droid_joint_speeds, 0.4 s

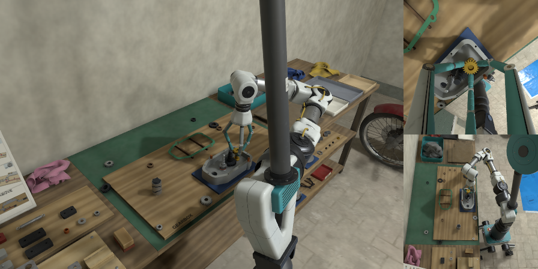R joints 117 85 -82 133 -75 105 42, 345 -305 90, 0 -1 -100, -99 -15 0, 32, tips 0 -24 199, 21 11 198, -17 10 199. Torso joints 180. Base. Camera -138 632 872, 48 -67 -56, -80 -60 3

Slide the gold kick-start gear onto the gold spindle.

[-0.01, 0.01, -0.01, 0.00, -0.01, -0.01, -0.01, 0.90, 0.000, 0.000, 0.000, 0.000, 0.000, 0.000, 0.000, 0.000, 0.000, 0.000, 0.000, 0.000, 0.000]
